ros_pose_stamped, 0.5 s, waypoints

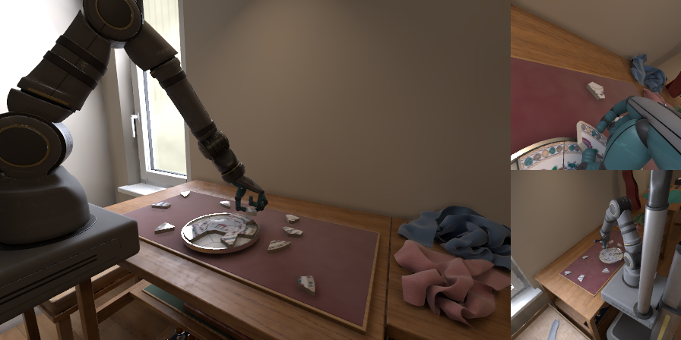R 437 -211 834, -2 5 -100, 60 -80 -5, 14, tips 14 21 90, 14 58 91, 5 38 53. Base. Camera -101 -534 1096, 85 49 -22, 50 -87 1
pose: {position: {x: 0.4366, y: -0.2115, z: 0.8336}, orientation: {x: -0.948, y: -0.318, z: 0.001, w: 0.026}}
gripper: {position: 0.0136}
thumb: {thumb_x: 0.0137, thumb_y: 0.0215, thumb_z: 0.0905}
index: {index_x: 0.0142, index_y: 0.0576, index_z: 0.0915}
middle: {middle_x: 0.0052, middle_y: 0.0377, middle_z: 0.0531}
base: {forward: 0.0000, left: 0.0000, turn_left: 0.000}

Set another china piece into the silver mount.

pose: {position: {x: 0.4100, y: -0.2425, z: 0.8209}, orientation: {x: -0.963, y: -0.271, z: -0.010, w: -0.004}}
gripper: {position: 0.0000}
thumb: {thumb_x: 0.0140, thumb_y: 0.0275, thumb_z: 0.0884}
index: {index_x: 0.0151, index_y: 0.0514, index_z: 0.0893}
base: {forward: 0.0001, left: 0.0003, turn_left: 0.000}
